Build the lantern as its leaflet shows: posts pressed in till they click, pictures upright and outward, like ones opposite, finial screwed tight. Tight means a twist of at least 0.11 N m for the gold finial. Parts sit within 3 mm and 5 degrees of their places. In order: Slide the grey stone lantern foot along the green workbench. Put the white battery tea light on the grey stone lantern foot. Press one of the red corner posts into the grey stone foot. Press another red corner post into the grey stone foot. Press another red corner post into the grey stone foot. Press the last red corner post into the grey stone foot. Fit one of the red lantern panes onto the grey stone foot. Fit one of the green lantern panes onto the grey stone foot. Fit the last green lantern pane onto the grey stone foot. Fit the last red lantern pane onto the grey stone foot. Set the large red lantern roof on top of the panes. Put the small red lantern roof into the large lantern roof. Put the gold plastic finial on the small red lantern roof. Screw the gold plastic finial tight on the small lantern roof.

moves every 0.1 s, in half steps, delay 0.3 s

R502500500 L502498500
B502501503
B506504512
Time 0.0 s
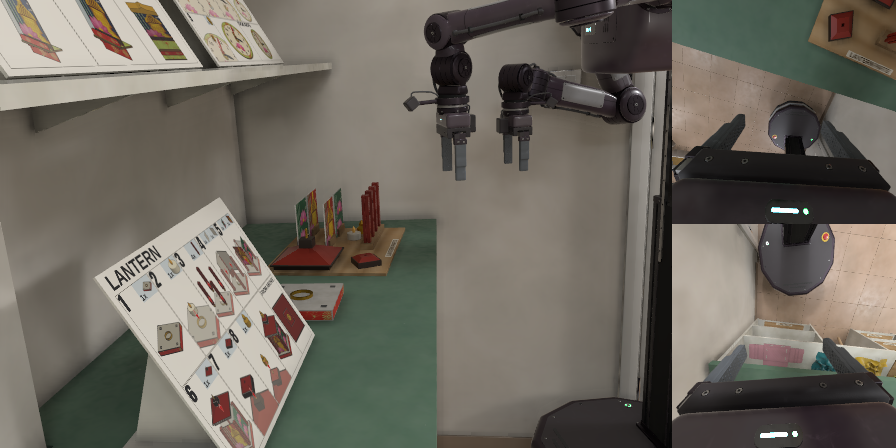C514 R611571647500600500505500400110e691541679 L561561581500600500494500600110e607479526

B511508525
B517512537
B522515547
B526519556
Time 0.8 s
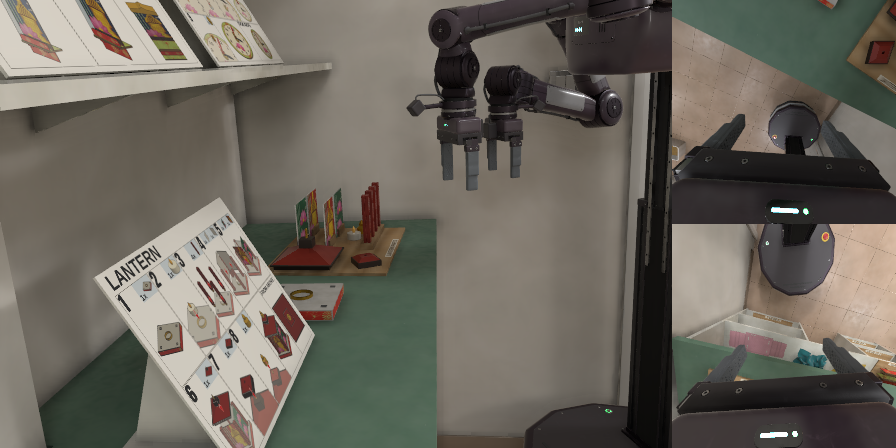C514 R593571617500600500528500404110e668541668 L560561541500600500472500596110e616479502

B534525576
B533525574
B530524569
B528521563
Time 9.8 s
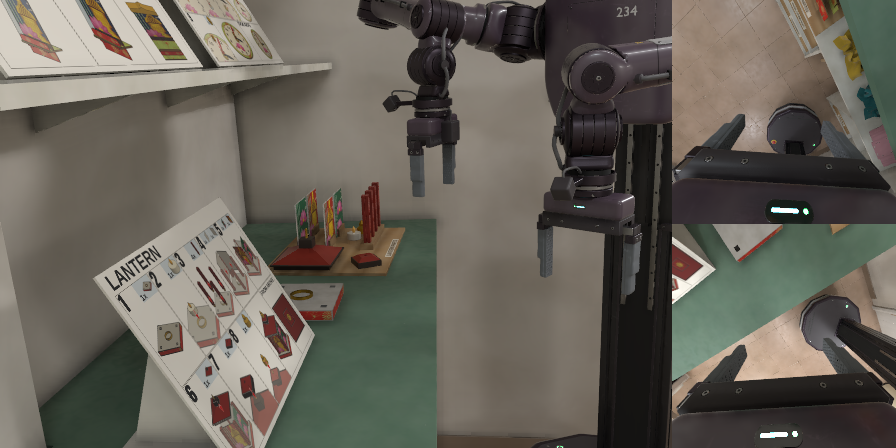C514 R544559533500600500557500582110e530471603 L587582465500600500431500572110e657500453

R470520512500490500500e503490504
R453530520500484500500e500500512
R438542524500480500500
R422550526500482500500
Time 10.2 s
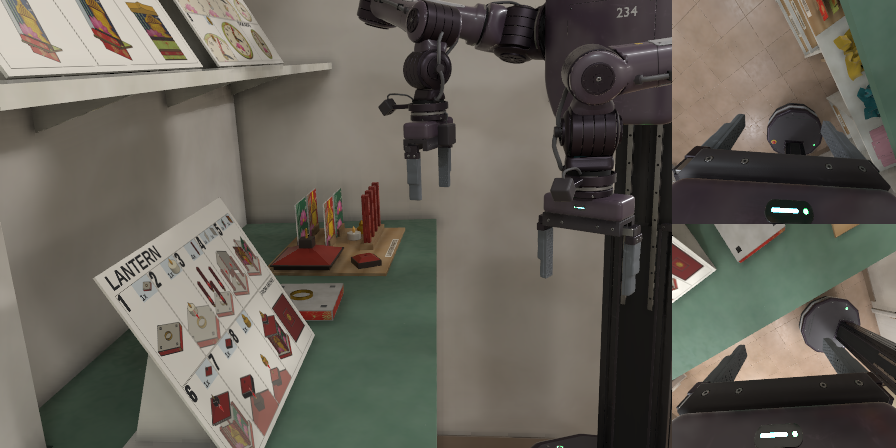C514 R540561534500600500554500584110e530470604 L587582465500600500431500572110e657500453

R414554527500486500464
R412556529500490500500
R414554527498492502500
R416552525498494502500
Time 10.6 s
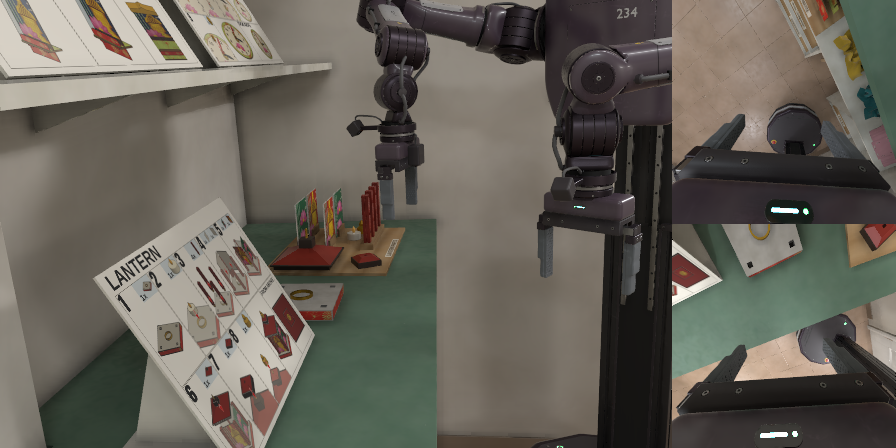C514 R523572539501600500542499591110e529475608 L587582465500600500431500572110e657500453

R416552525500494502500e493540489
R416554527500494502500e494546485
R416556527500496502500e495550479
R416554523500496500500e495550463
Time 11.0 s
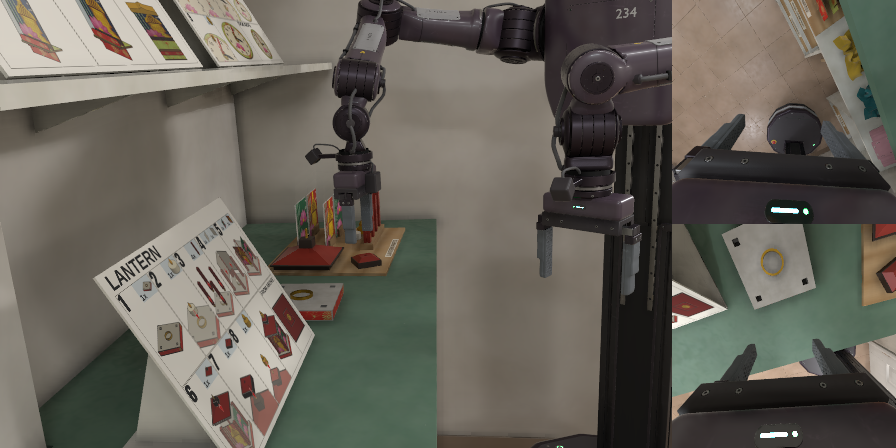C514 R501586546501600500536500593074e527482608 L587582465500600500431500572110e657500453

R423552520500496500500
R435544518
R452534514500498502500
R471528508
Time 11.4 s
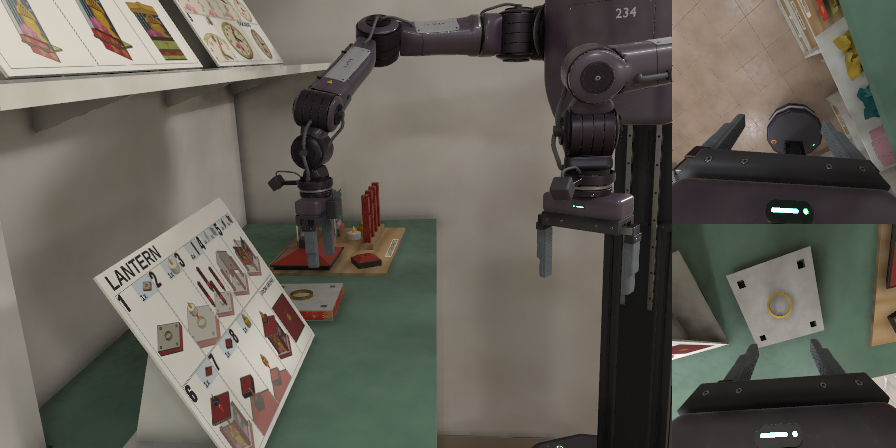C514 R485597551501600500533499594074e527492602 L586582465500600500431500572110e657500453

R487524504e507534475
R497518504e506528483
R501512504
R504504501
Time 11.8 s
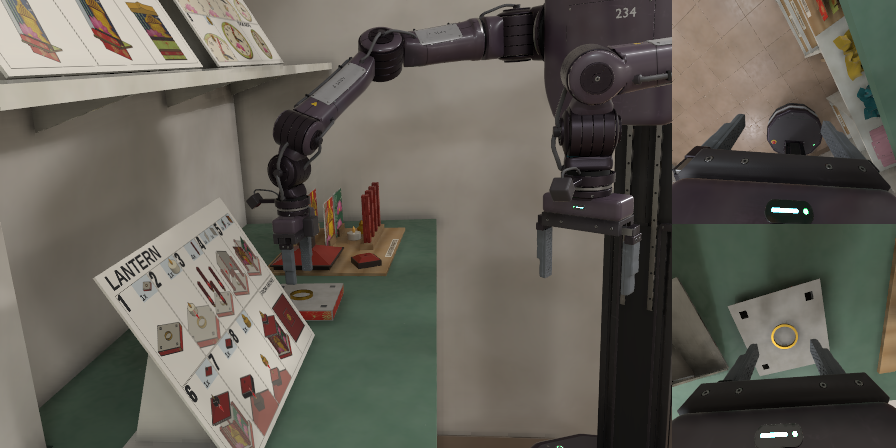C514 R477604553501600500532500595074e528498596 L587582465500600500431500572110e658501453

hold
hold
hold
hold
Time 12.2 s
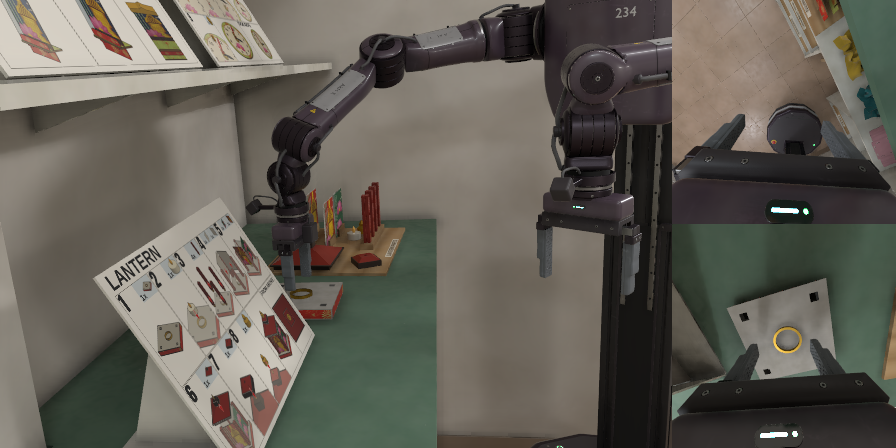C514 R477606553501600500533500595074e528500595 L587582465500600500431500572110e657500453

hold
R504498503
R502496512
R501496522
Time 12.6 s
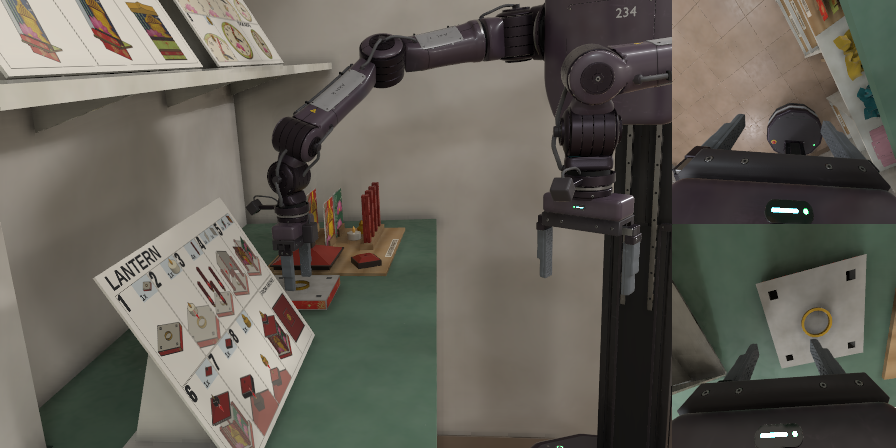C514 R477606553501600500533500595074e528500595 L587582465500600500431500572110e657500453

R502494533
R501494538
R502494534
R503494525
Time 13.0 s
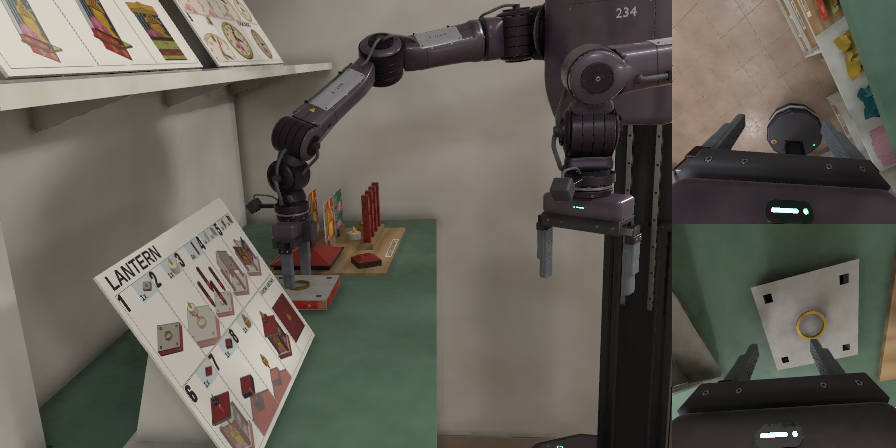C514 R476606557501600500532500595074e527499599 L587582465500600500431500572110e657500453

R502496516
R502496512
R503498506
hold
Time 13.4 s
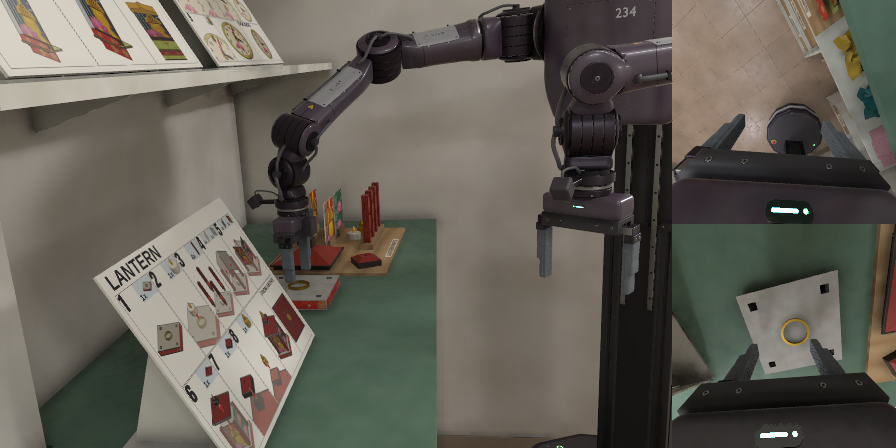C514 R476605563501600500533500595074e527498604 L587582465500600500431500572110e657500453

hold
hold
R503498510
R501500520
R499500522
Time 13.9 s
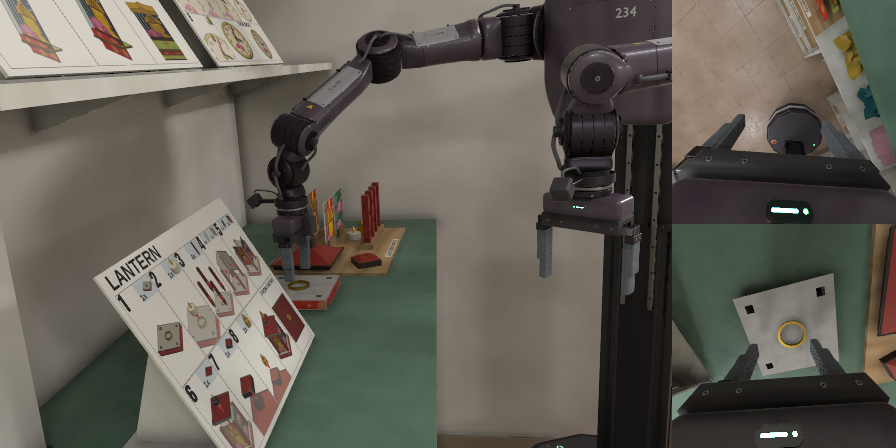C514 R476605564501600500533500595074e527498605 L586582465500600500431500572110e657500453

R500498516
R501498508
hold
hold
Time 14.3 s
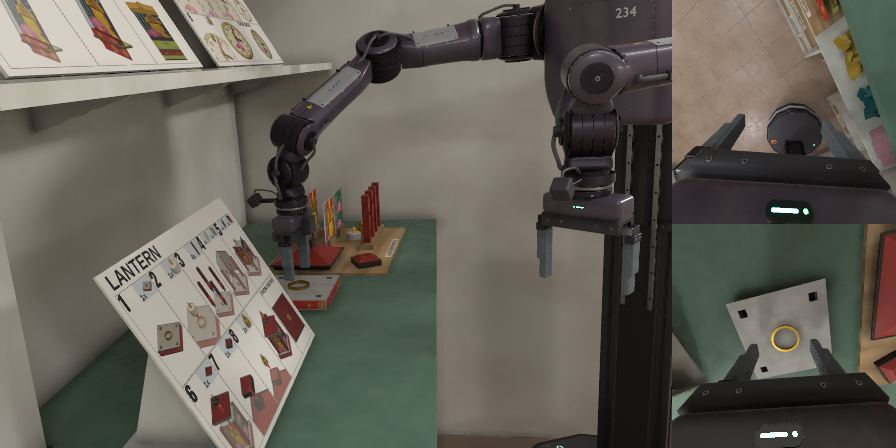C514 R475606568501600500533500595074e527498607 L586582465500600500431500572110e657500453

hold
R504510499
R504522499
R504526501
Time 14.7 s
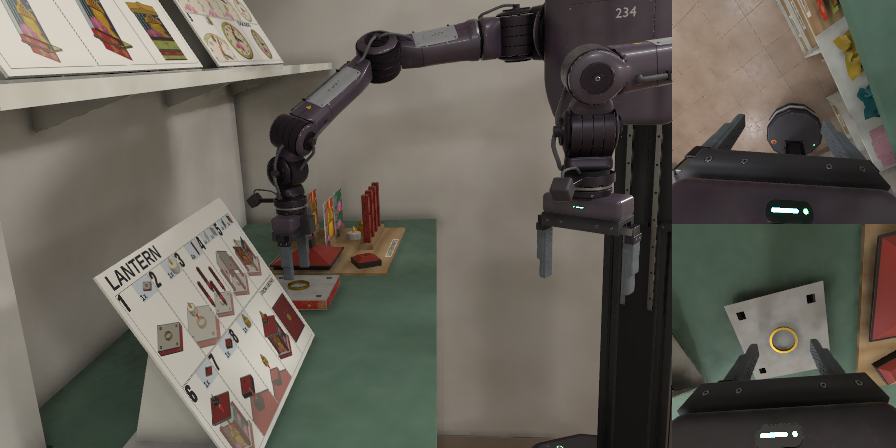C514 R475606568501600500533500595074e527498607 L587582465500600500431500572110e657500453

R504524501
R504518501
R504510501
R504502501
